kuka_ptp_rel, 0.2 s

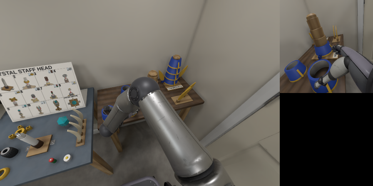R joints 113 -11 34 100 70 91 52, 528 -45 107, 91 -9 -41, -10 -99 0, 81, tips 2 -8 102, 17 110 89, 3 111 91, -11 111 88. Torso joints 714. Base. Head -15 46. Camera 129 -21 628, 67 -18 -72, -26 -97 0

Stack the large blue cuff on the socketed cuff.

PTP_REL {A1 -3.91, A2 -1.57, A3 -0.33, A4 -5.25, A5 2.39, A6 1.62, A7 0.01}
